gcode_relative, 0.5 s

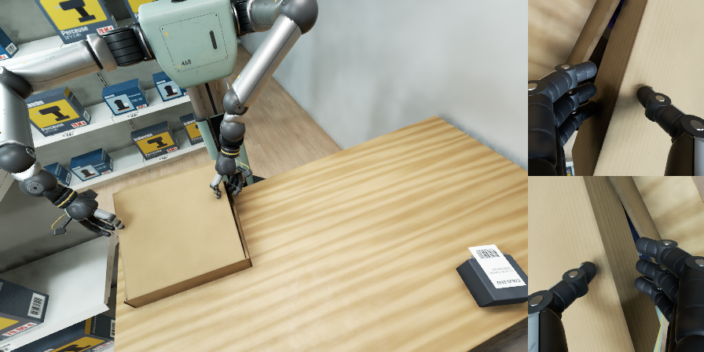R 505 -463 174, 23 36 -91, -49 -76 -42, 39, tips 0 -29 145, 23 28 147, 0 28 147, -23 27 146. L 524 -82 169, 19 -38 -91, 41 -81 42, 41, tips 0 31 145, 23 -28 147, 0 -28 147, -23 -25 146. Base. Camera 1073 -59 805, -65 15 -74, 35 93 -12

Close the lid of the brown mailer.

T1 G91 G1 X-0.4 Y0.1 Z22.5 A0.0 B0.0 C0.0 S39.8
T2 G91 G1 X-0.2 Y0.3 Z-1.4 A0.0 B0.0 C0.0 S34.4
T2 M100 (ring) 0.0 -2.1 1.7
